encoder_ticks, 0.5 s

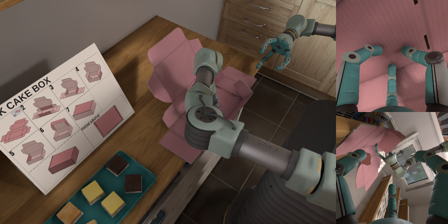R joints 31 71 -38 93 -53 82 37, 429 -291 958, 10 97 -24, -45 25 85, 95, tips 0 -60 147, 47 27 147, -46 26 147. L joints 89 13 -95 80 -122 102 127, 539 26 878, 0 0 -100, -3 100 0, 40, tips 0 28 147, 24 -14 146, -24 -14 147. Torso joints 328. Base. Camera 246 633 1686, 37 -50 -78, -80 -61 1
2400,2861,1611,3102,1450,2984,2472,95,0,-60,147,47,27,147,-46,26,147,3057,2198,968,2962,657,3208,3494,40,0,28,147,24,-14,146,-24,-14,147,328,0,0,2048

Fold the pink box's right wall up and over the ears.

2170,2880,1649,3156,1713,2889,2406,85,0,-52,147,41,23,146,-42,24,146,3044,2197,967,2956,655,3197,3492,49,0,28,146,29,-17,148,-29,-17,148,328,0,0,2048
